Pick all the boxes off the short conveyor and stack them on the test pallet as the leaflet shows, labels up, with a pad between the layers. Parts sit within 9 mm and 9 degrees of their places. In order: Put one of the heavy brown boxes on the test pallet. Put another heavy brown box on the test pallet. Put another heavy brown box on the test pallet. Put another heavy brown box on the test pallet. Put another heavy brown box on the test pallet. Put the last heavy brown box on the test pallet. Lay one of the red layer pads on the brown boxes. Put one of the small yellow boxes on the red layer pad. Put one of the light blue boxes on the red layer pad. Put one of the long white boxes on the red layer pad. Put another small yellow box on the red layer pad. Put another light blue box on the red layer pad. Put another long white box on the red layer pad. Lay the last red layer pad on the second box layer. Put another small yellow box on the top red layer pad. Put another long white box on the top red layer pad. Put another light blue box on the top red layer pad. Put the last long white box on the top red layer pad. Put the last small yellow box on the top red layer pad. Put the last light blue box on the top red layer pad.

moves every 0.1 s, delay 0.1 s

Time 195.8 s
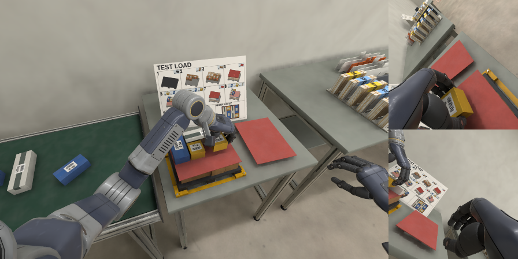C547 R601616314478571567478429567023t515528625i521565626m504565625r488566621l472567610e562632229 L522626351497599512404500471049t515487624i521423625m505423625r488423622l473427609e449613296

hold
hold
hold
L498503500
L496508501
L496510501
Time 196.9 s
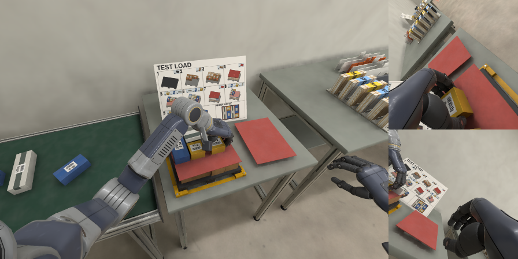C547 R601616314478571567478429567023t515528625i521565626m504565625r488566621l472567610e562632230 L521632352497599512404500471049t515487624i521423625m504423625r488423622l473427609e448615294

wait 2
Lt501489499m500503499
Lt500495500i500502500m500502500
Lt500501500i500501500m500500501r500500501
Lt500502500i500498500m500498500r500498500l500498500
Lt500503500i500497500m500497500r500497500l500497500
L499501499t500503500i500496500m500496500r500496499l500496500
Lt500502500r500497500
Lt500501500m500499500
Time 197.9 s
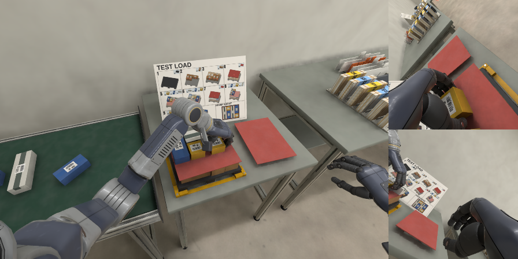C547 R601616314478571567478429567023t515528625i521565626m504565625r488566621l472567610e562632229 L521632352496599512404500471057t515491624i521419625m504419625r488419622l473423609e448615293

Lt500499500
Li500499500m500499500r500498500l500498500
Ll500493500
Lt500499500l500493500
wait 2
L500498499499499504500t500499500
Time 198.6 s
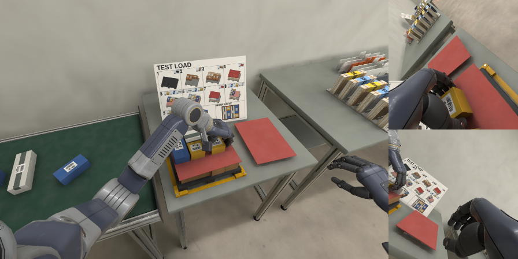C547 R601616314478571567478429567023t515528625i521565626m504565625r488566621l472567610e562632229 L521632352497599512404500471057t515490624i521418625m504418625r488416622l473415609e448615293

L501497499498498508500
L501496499497498511500
L502496499496498512500
L502496500496498513500
L502496500496498513500
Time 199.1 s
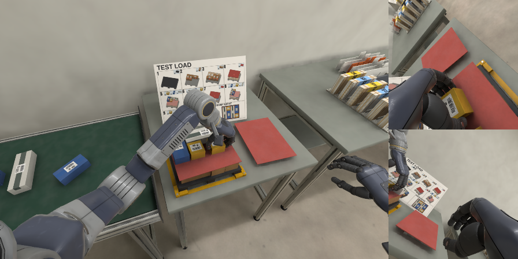C547 R601616314478571567478429567023t515528625i521565626m504565625r488566621l472567610e562632229 L521630352476597505407479469057t515489624i521418625m504418625r488416622l473415609e454607301

L501496499497498511500
L500497499497499509500l499499500
L496498498
L493499497
L491500497
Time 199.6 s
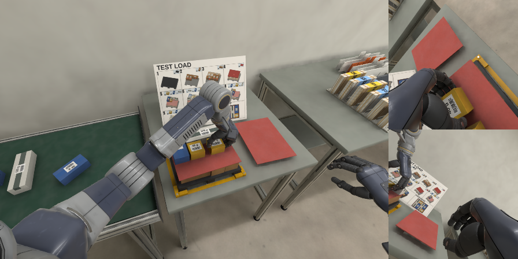C547 R601616314478571567478429567023t515528625i521565626m504565625r488566621l472567610e562632229 L520629352464593500412466468057t515489624i521417625m504418625r488416622l473414609e458602305

L492500497
L492499497
L493499498
L494499498l499501500
L495500497
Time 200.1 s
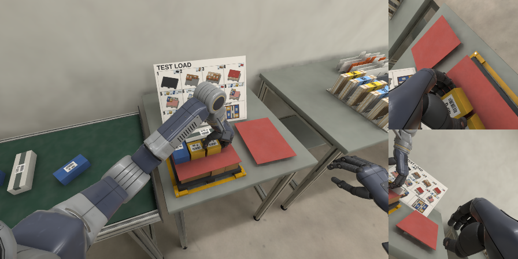C547 R601616314478571567478429567023t515528625i521565626m504565625r488566621l472567610e562632229 L517629350464593501411466468057t515489624i521417625m504417625r488416622l473414609e455604303

hold
hold
hold
L499495500t500508500i500492500m500492500r500492500l500493499
L499489500t500510500i500490500m500490500r500491500l500492499
L498480499500499500500i500492500l501494499
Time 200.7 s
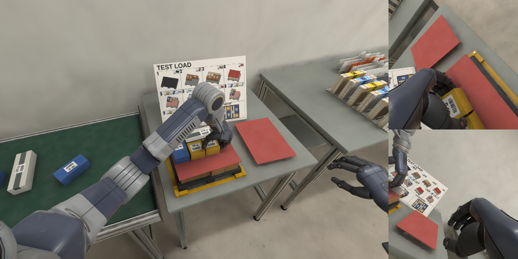C547 R601616314478571567478429567023t515528625i521565626m504565625r488566621l472567610e562632229 L516628350464593500411466468065t515493624i521413626m504413626r488412622l472410609e455604304

L495475498500498500500l500497499
L484479497501493498500t500501500
L472486497501487496500
L465494497500484496500
L463499497500484496500
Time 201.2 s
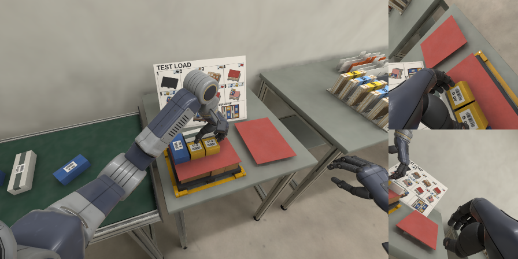C547 R601616314478571567478429567023t515528625i521565626m504565625r488566621l472567610e562632229 L510619350467594498414469459076t515499624i521408625m504408625r488408622l472406607e452604304

L463501497501483495500e477516486
L463501496501483495500
L464501495502483496500
L464500495502483496500
L463501495502484496500
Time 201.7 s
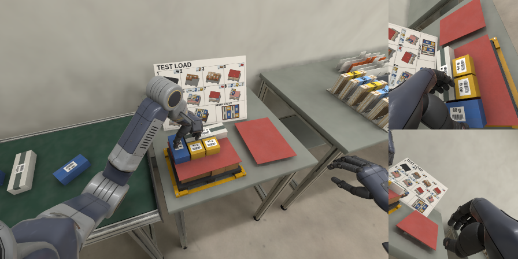C547 R601616314478571567478429567023t515528625i521565626m504565625r488566621l472567610e562632229 L489619347479597491431478430076t515499624i521408625m504408625r488408622l472406607e439614294

L462501495502484496500
L462501495502483497500
L463501495503483497500
L463500495503483497500
L463500495503484497500
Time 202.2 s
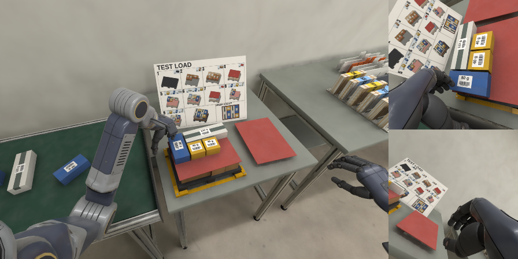C547 R601616314478571567478429567023t515528625i521565626m504565625r488566621l472567610e562632229 L469620345490599490456487411076t515499624i521408625m504408625r488408622l472406607e434622282

L463501495504484497500
L462502495504483497500
L462501495504483498500
L463501496503483498500
L464501496503483499500
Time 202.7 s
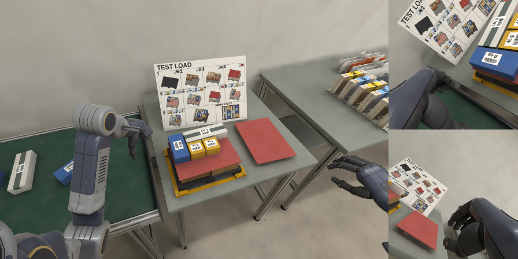C547 R601616314478571567478429567023t515528625i521565626m504565625r488566621l472567610e562632230 L449620344498600496485495401076t515499624i521408625m504408625r488408622l472406607e433627271

L464501495503483499500
L463501496502483500500
L462502498502483500500
L462502499501483500500e495500494
L463502500501482500500
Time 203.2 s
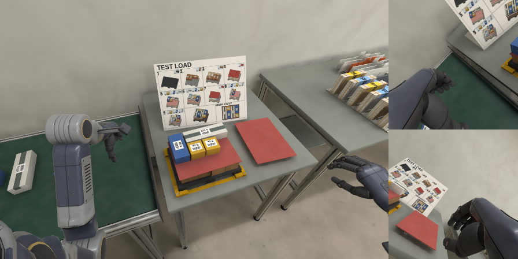C547 R601616314478571567478429567023t515528625i521565626m504565625r488566621l472567610e562632230 L429622343500600500518500402076t515499624i521408625m504408625r488408622l472406607e432628266

L463502500500482500500
L463502499500483500500
L463502499500483501500
L463503499500482501500
L464503500500482500500
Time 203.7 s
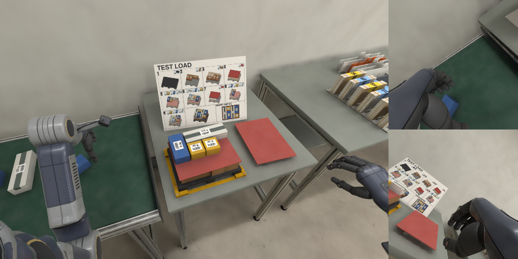C547 R601616314478571567478429567023t515528625i521565626m504565625r488566621l472567610e562632230 L409623343500600500549500413076t515499624i521408625m504408625r488408622l472406607e430627267

L464502500501482500500
L463502500501483501500
L463504499500483501500
L465513499500484500500
L469524499500486500500
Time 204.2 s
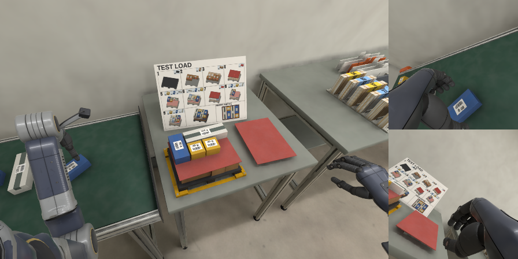C547 R601616314478571567478429567023t515528625i521565626m504565625r488566621l472567610e562632230 L391625343500600500573500431076t515499624i521408625m504408625r488408622l472406607e427626270

L481533498500491501500
L493536498
L500534499
L502528500e506506487
L502523500500500500500
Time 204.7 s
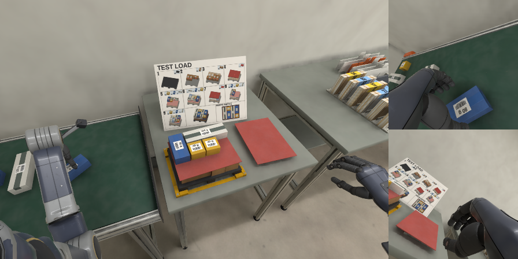C547 R601616314478571567478429567023t515528625i521565626m504565625r488566621l472567610e562632230 L382643343500600500581500442076t515499624i521408625m504407625r488408622l472406607e431629263

L500518499
L501512500
L501506500
L501502500
hold
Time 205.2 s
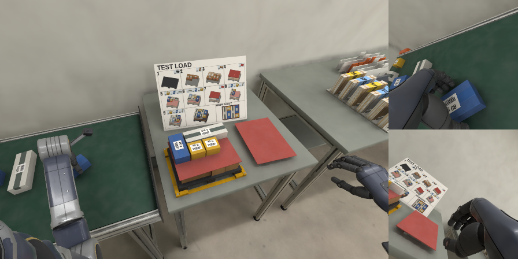C547 R601616314478571567478429567023t515528625i521565626m504565625r488566621l472567610e563632230 L382650343500600500582500442076t515499624i521408625m504407625r488408622l472406607e432629261

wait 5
L501500499
hold
hold
hold
L501501500
L502502501
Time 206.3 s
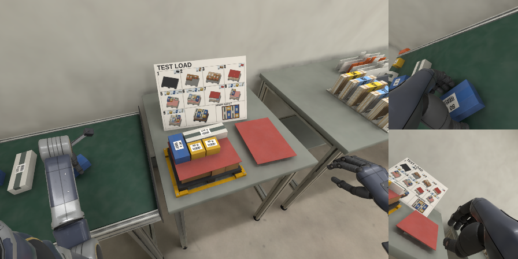C547 R601616314478571567478429567023t515528625i521565626m504565625r488566621l472567610e563632230 L383651344500600500582500442076t515499624i521408625m504407625r488408622l472406607e432629261

hold
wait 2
Lt500491500i500508500m500508500r500508500l500508502
Lt500488500i500511500m500512500r500511500l500511502
Lt500488500i500511500m500512500r500511500l500508501
Lt500498500i500501500m500501500r500505500l500504500
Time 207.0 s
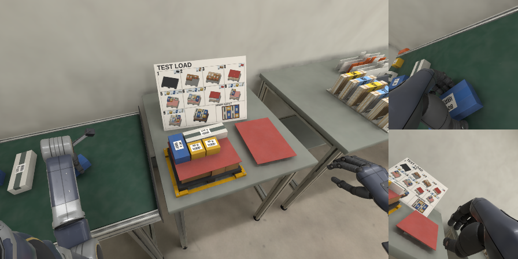C547 R601616314478571567478429567023t515528625i521565626m504565625r488566621l472567610e563632230 L383651344500600500582500442063t515492624i521415626m504414625r488414622l472413609e432629261

Lt500491499i500504499m500502499r500505500l500504500
Lt501482498i500509499m501504499r500503500
Lt501477496i500513499m501507499r500504500l500504500
Lr500504499
Lt501478495i499513498m500508499l500504500
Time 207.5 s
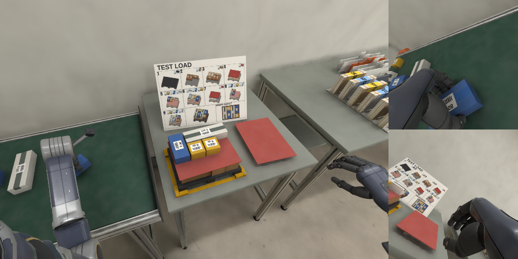C547 R601616314478571567478429567023t515528625i521565626m504565625r488566621l472567610e563632230 L383651344500600500582500442049t516484624i521420625m504420625r488420622l472420609e432629261

Lt500479496
Lt500481496i500512498m500507499l500501500
Lt499482497i500510499m500505499
Lt499484497i500509499
L500497499t499487498i500507499m500504499r500502500
